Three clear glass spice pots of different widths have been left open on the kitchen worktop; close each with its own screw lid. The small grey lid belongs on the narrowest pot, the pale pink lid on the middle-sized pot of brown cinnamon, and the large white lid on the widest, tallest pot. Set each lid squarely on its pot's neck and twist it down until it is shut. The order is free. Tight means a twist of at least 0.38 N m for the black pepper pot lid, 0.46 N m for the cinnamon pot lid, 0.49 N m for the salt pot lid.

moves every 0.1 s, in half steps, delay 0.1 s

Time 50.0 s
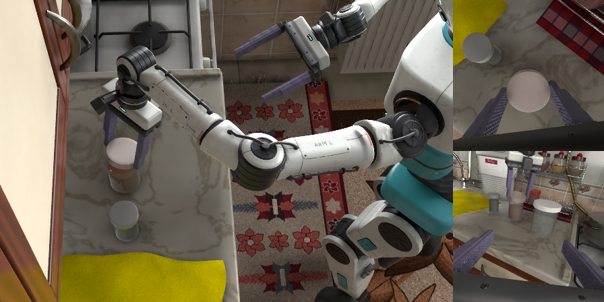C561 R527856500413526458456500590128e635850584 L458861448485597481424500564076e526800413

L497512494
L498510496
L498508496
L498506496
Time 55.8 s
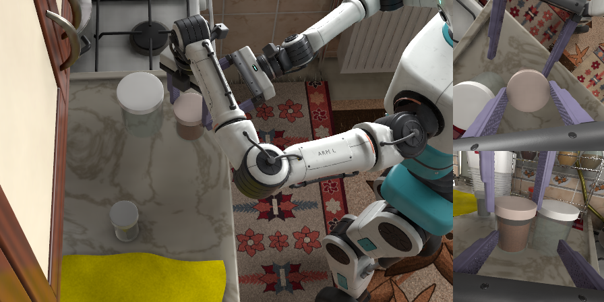C561 R495866483414526457455501590110e613848559 L496853478499600499581501441076e527799411

R482504496 L527500548
L515500531
R498502498500500500460 L506500516
R498502498500500500460 L501500508
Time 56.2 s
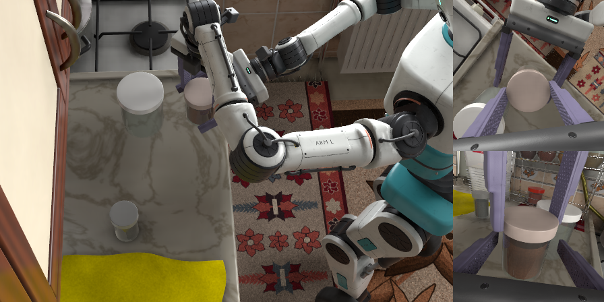C561 R492866483413526457456500590110e611847557 L500854485500600500581500441076e526797415

R496502498500500500460 L500500504
R498500498500500500460 L500498502
R500500500500500500460
R500500502500502500460
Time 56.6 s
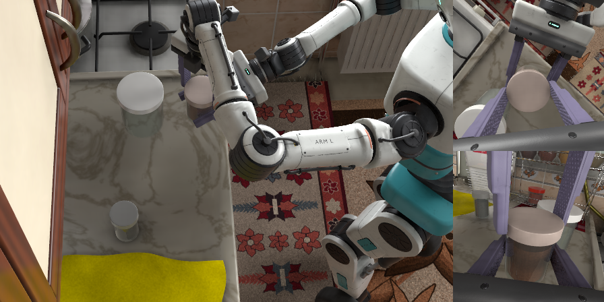C561 R492867482414526457456501590070e611847556 L500854486500600500581500441076e525797416

R498500502500502500460 L500500500
R500502500500500500490
R500500500500500500490
R500500500500500500490
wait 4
R502498502
hold
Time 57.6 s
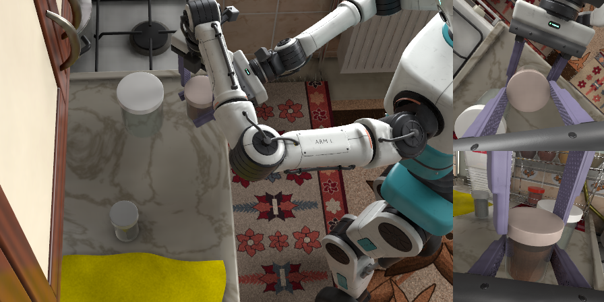C561 R492867482413526458456501590069e611847556 L500854486500600500581500441076e525797416

hold
hold
L500500498500520500500
L500500500500540500500
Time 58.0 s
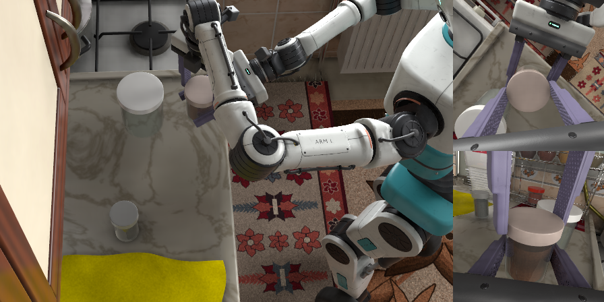C561 R492867482413527458456501590069e611847556 L500854487500600500579500439076e525797416

L500500500500546500500
L500500500500544500500
L500500500500528500500
Le502494498
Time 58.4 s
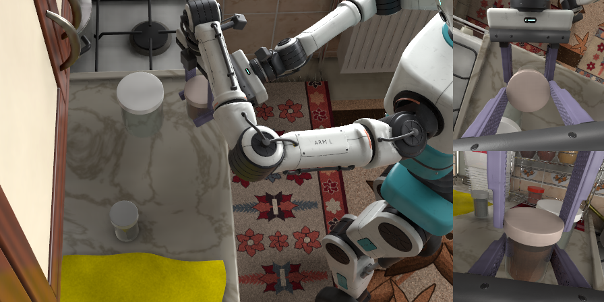C561 R492867483413527458456501590069e611847556 L500854487500600500556500417076e525798416

hold
R502498500
L500500500500502500500
L500500498500520500500
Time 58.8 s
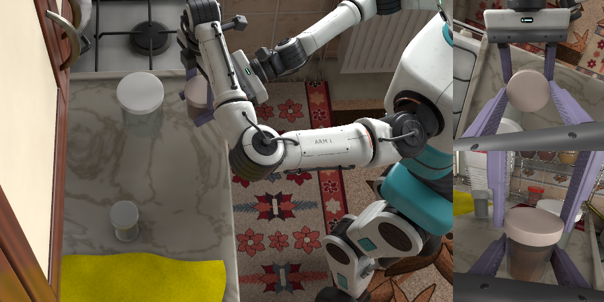C561 R492867483413527458456501590069e611847556 L500854487500600500554500416076e525797416

L500500498500538500500
L500500500500544500500
L500500500500542500500
L500500500500526500500
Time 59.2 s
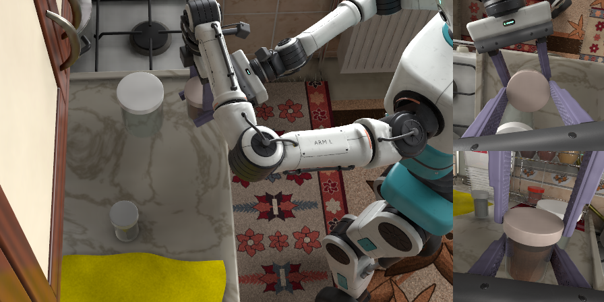C561 R492867482413527458456501590069e611847556 L500854486500600500529500404076e525798416

hold
hold
L500500500500520500500
L500500500500538500500
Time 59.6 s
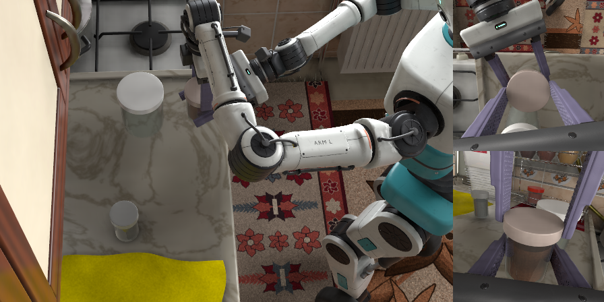C561 R492867482413527458457501590069e611847556 L500854486500600500521500402076e525799416

L502500498500544500500e502496498
L502500498500544500500
L502498500500530500500
hold
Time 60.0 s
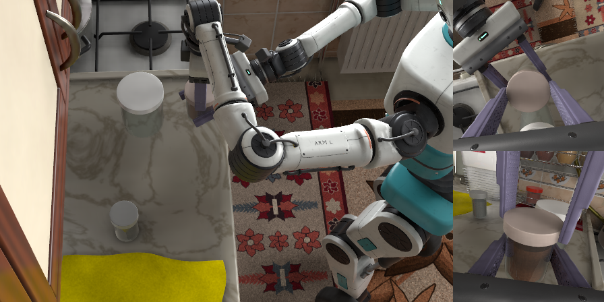C561 R492866483413527460458500591069e611848555 L500854486500600501491500400076e525798416

hold
R502500498500494500540
hold
hold
